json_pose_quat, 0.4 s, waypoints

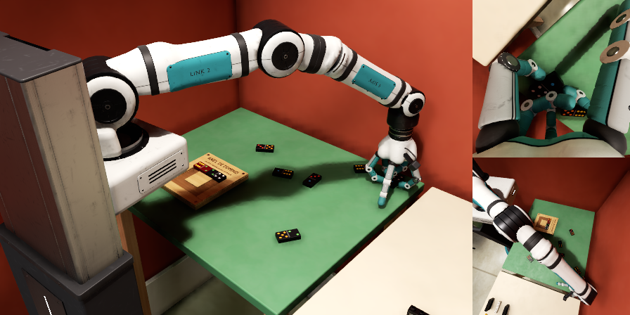R 679 -359 764, 0 0 -100, 13 99 0, 40, tips 0 -28 133, 113 -36 129, 16 22 133, -17 23 133, 20 7 96. Base. Camera -406 -719 1535, 65 55 -53, 63 -78 -3
{"arm": {"position": [0.679, -0.359, 0.764], "rotation": [0.000, 0.066, 0.998, 0.001], "gripper": 0.040, "thumb": [0.000, -0.028, 0.133], "index": [0.113, -0.036, 0.129], "middle": [0.016, 0.022, 0.133], "ring": [-0.017, 0.023, 0.133], "little": [0.020, 0.007, 0.096]}, "base": [0.000, 0.000, 0.000]}

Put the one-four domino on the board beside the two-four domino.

{"arm": {"position": [0.679, -0.361, 0.757], "gripper": 0.039, "index": [0.112, -0.036, 0.130], "little": [0.020, 0.007, 0.095]}}
